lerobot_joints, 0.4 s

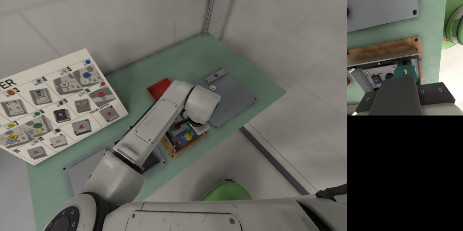R joints -67 71 115 128 -60 -84 24, 595 -6 28, 0 0 -100, -100 1 0, 13. Torso joints 511. Base. Head -34 64. Camera 493 160 543, 36 -25 -90, -57 -82 0
{"j1.pos": -67.1, "j2.pos": 70.8, "j3.pos": 114.7, "j4.pos": 127.8, "j5.pos": -59.6, "j6.pos": -83.7, "j7.pos": 24.0, "grip.pos": 13, "t1.pos": 511.5, "forward.pos": 0.0, "left.pos": 0.0, "turn_left.pos": 0.0, "pan.pos": -34.5, "tilt.pos": 64.1}

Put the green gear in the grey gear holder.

{"j1.pos": -67.0, "j2.pos": 71.1, "j3.pos": 114.2, "j4.pos": 128.3, "j5.pos": -60.2, "j6.pos": -84.1, "j7.pos": 23.8, "grip.pos": 9, "t1.pos": 511.5, "forward.pos": 0.0, "left.pos": 0.0, "turn_left.pos": 0.0, "pan.pos": -34.5, "tilt.pos": 64.1}
